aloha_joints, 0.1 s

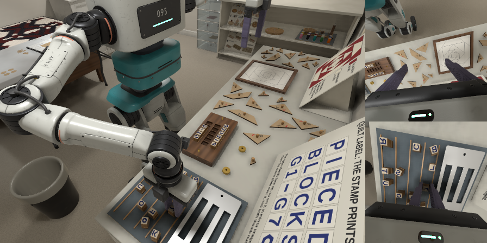R joints 74 59 -88 89 -98 79 -64, 484 -364 811, 0 0 -100, 100 8 0, 24. L joints 104 77 -82 123 -75 107 -132, 339 340 1037, 0 0 -100, 0 100 0, 128. Torso joints 355. Base. Camera 691 -540 1387, -49 56 -67, 77 63 -4
[1.821, 1.350, -1.424, 2.144, -1.305, 1.865, -2.303, 1.00, 1.297, 1.025, -1.532, 1.546, -1.710, 1.374, -1.123, 0.19, 0.355, 0.000, 0.000, 0.000]

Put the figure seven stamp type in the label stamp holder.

[1.821, 1.350, -1.424, 2.144, -1.305, 1.865, -2.303, 1.00, 1.296, 1.031, -1.532, 1.551, -1.710, 1.373, -1.123, 0.19, 0.355, 0.000, 0.000, 0.000]
